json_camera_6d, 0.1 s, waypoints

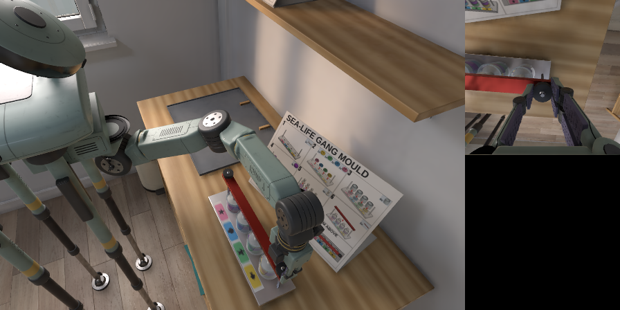R 127 279 720, 1 70 72, 48 63 -62, 30. Base. Camera 853, -1 -70 -72
{"arm": {"position": [0.127, 0.279, 0.720], "rotation": [0.879, -0.351, 0.324, 0.478, 0.626, -0.616], "gripper": 0.030}, "base": [0.000, 0.000, 0.000]}

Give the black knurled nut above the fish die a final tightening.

{"arm": {"position": [0.127, 0.279, 0.720], "rotation": [0.878, -0.351, 0.325, 0.478, 0.626, -0.616], "gripper": 0.021}, "base": [-0.001, 0.000, 0.000]}
